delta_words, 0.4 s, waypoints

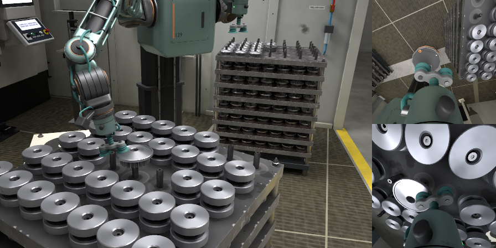R -183 411 803, 22 98 -1, -97 22 2, 0. L 180 147 1199, 0 100 0, -82 0 -57, 40. Camera 585, 1 38 93, 100 -2 0

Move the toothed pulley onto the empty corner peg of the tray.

R up 28 tipleft 1 L right 0
